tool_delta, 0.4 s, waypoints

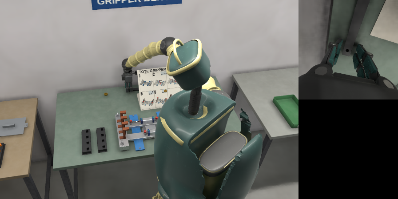R -138 1538 1777, 1 100 1, 18 1 -98, 42. Base. Camera 1568, 1 68 73, 100 -2 0

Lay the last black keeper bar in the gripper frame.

R500500511501500499500 B500500500
